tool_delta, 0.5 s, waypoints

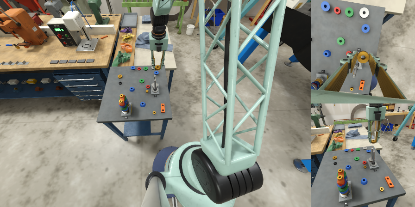R 18 580 710, -1 100 3, 100 0 5, 44. Camera 793, 0 86 51, 100 0 0

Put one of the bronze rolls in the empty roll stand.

R412476489500497500491
